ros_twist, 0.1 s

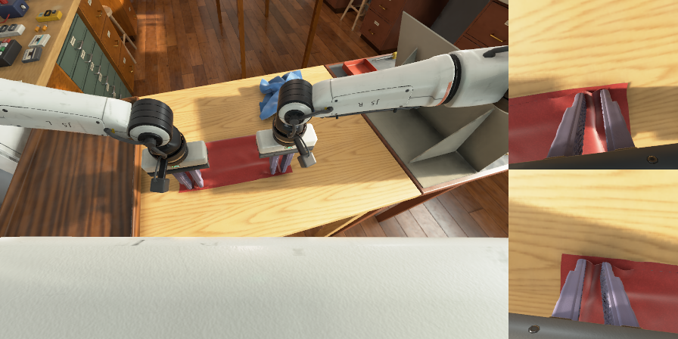R 427 -69 15, 7 1 -100, -18 98 0, 21. L 378 169 15, 7 1 -100, -18 98 0, 21. Base. Head 0 60. Camera 137 0 509, 50 0 -87, 0 -100 0

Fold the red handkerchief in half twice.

right_twist: {linear: {x: 0.004, y: -0.004, z: -0.009}, angular: {x: 0.00, y: 0.00, z: 0.00}}
right_gripper: {position: 0.026}
left_twist: {linear: {x: -0.009, y: 0.009, z: 0.000}, angular: {x: 0.00, y: 0.00, z: 0.00}}
left_gripper: {position: 0.026}
cmd_vel: {linear: {x: 0.000, y: 0.000}, angular: {z: 0.00}}
head: {pan: 0.00, tilt: 0.00}
